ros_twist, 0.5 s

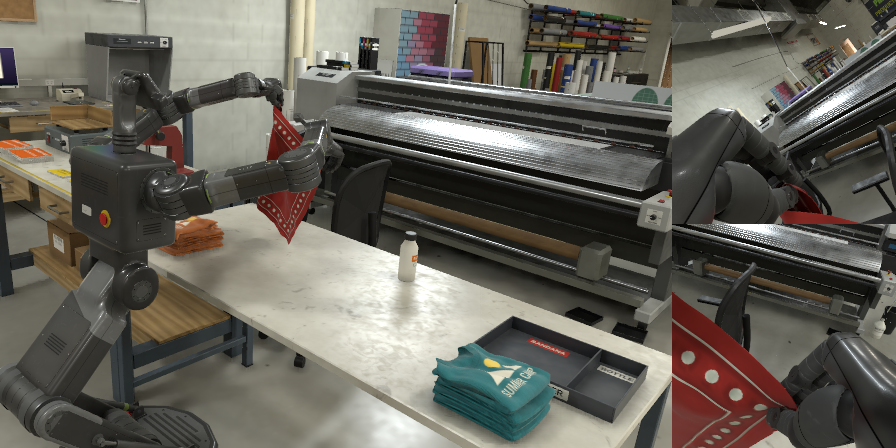R 609 -204 342, 19 47 -86, 98 -4 20, 0, tips 16 40 124, 22 52 126, 4 49 126, -13 47 122, -27 49 109. L 645 40 516, 64 21 -74, -70 -23 -67, 0, tips 12 -39 124, 21 -48 125, 3 -51 126, -13 -47 122, -28 -49 109. Base. Camera -858 -1490 778, 73 60 -31, 65 -76 6

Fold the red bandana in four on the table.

right_twist: {linear: {x: 0.039, y: -0.068, z: 0.046}, angular: {x: -0.31, y: -0.18, z: -0.06}}
right_gripper: {position: 0.000}
right_thumb: {thumb_x: 0.000, thumb_y: 0.000, thumb_z: 0.000}
right_index: {index_x: 0.000, index_y: 0.000, index_z: 0.000}
right_middle: {middle_x: 0.000, middle_y: 0.000, middle_z: 0.000}
right_ring: {ring_x: 0.000, ring_y: 0.000, ring_z: 0.000}
right_little: {little_x: 0.000, little_y: 0.000, little_z: 0.000}
left_twist: {linear: {x: 0.017, y: -0.013, z: -0.040}, angular: {x: 0.00, y: 0.07, z: -0.20}}
left_gripper: {position: 0.000}
left_thumb: {thumb_x: 0.000, thumb_y: 0.000, thumb_z: 0.000}
left_index: {index_x: 0.000, index_y: 0.000, index_z: 0.000}
left_middle: {middle_x: 0.000, middle_y: 0.000, middle_z: 0.000}
left_ring: {ring_x: 0.000, ring_y: 0.000, ring_z: 0.000}
left_little: {little_x: 0.000, little_y: 0.000, little_z: 0.000}
cmd_vel: {linear: {x: 0.000, y: 0.000}, angular: {z: 0.000}}
